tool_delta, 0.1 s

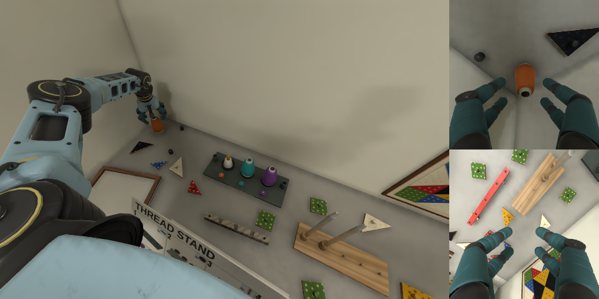R 467 353 69, 0 100 0, -24 0 97, 35, tips 19 -26 131, 19 26 131, -19 26 131, -19 -26 131. L -329 529 636, -11 96 25, -91 0 -42, 56, tips 18 37 131, 19 -36 131, -19 -36 131, -19 36 131. Base. Head 28 50. Camera 634, 0 77 64, 100 0 0

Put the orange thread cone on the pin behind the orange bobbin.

R500500500500500500499t500500500i500500500m500501500r500500500 L500500503500500500501t500500500i500500500m500500500r500500500 B500500500 E499500
